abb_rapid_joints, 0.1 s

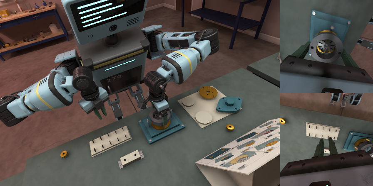R joints 129 46 -79 128 -73 100 -118, 378 -175 173, 0 0 -100, -38 93 0, 16. L joints 133 26 -102 110 100 -81 172, 444 75 89, 0 0 -100, -100 0 0, 99. Torso joints 380. Base. Camera 883 -104 676, -72 18 -67, 37 91 -16
T_ROB_R: MoveAbsJ [128.6,46.1,-78.7,127.8,-73.3,100.0,-118.5], vmax, fine, tool0;
T_ROB_R: g_MoveTo 16.4;
T_ROB_L: MoveAbsJ [133.3,25.9,-101.9,110.1,100.4,-80.8,171.9], vmax, fine, tool0;
T_ROB_L: g_MoveTo 98.7;
Set_torso [380.1];
Set_base [0.0,0.0,0.0];

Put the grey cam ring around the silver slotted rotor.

T_ROB_R: MoveAbsJ [128.6,46.2,-78.7,127.8,-73.3,100.0,-118.4], vmax, fine, tool0;
T_ROB_L: MoveAbsJ [133.1,25.9,-101.9,110.2,100.2,-80.7,171.9], vmax, fine, tool0;
T_ROB_L: g_MoveTo 88.7;
